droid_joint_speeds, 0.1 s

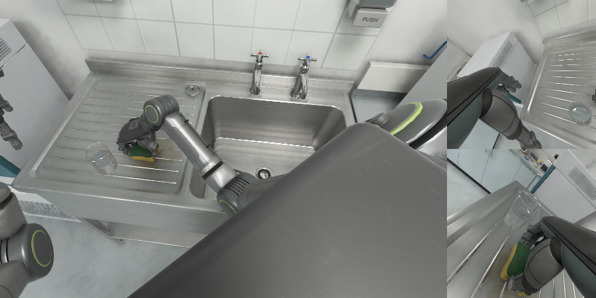R joints 24 -2 91 21 -82 -37, 661 -98 306, 4 0 -100, 68 73 3, 70, tips 19 9 148, 25 96 149, 4 96 149, -15 92 145, -33 92 130. L joints 48 -1 106 -4 -115 12, 705 132 579, 0 0 -100, -100 0 0, 114, tips 18 13 147, 25 -124 148, 5 -124 149, -15 -125 145, -33 -123 122. Torso joints 899. Camera 114 -43 1001, 45 -35 -82, -61 -79 0

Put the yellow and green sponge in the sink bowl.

[-0.30, 0.20, 0.43, 0.21, -0.16, -0.01, 0.52, 0.000, 0.000, 0.000, 0.000, 0.000, 0.000, 0.000, 0.000, 0.000, 0.000, 0.000, 0.000, 0.000, 0.000, 0.000, 0.00, 0.00, 0.00, 0.00, 0.00, 0.00, 0.00, 0.000, 0.000, 0.000, 0.000, 0.000, 0.000, 0.000, 0.000, 0.000, 0.000, 0.000, 0.000, 0.000, 0.000, 0.000, 0.000]
